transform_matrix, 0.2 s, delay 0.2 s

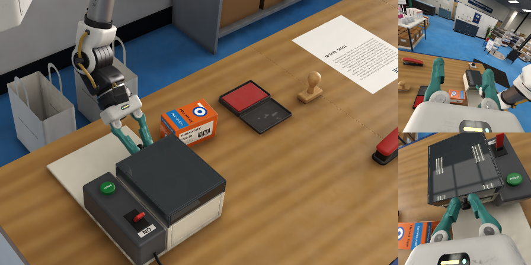R 404 -292 106, 56 -56 -61, -71 -71 -1, 15. L 462 1 413, 55 -83 -7, -83 -56 5, 72. Camera 516 -1106 951, 0 71 -70, 99 7 7
right matrix: 0.424 -0.709 0.563 0.404 -0.439 -0.705 -0.556 -0.292 0.792 -0.012 -0.611 0.106; gripper: 0.015
left matrix: 0.081 -0.829 0.553 0.462 -0.029 -0.556 -0.830 0.001 0.996 0.051 -0.069 0.413; gripper: 0.072

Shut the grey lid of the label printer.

right matrix: 0.425 -0.709 0.563 0.406 -0.438 -0.705 -0.557 -0.293 0.792 -0.010 -0.610 0.104; gripper: 0.033
left matrix: 0.081 -0.829 0.554 0.464 -0.029 -0.557 -0.830 0.000 0.996 0.051 -0.070 0.413
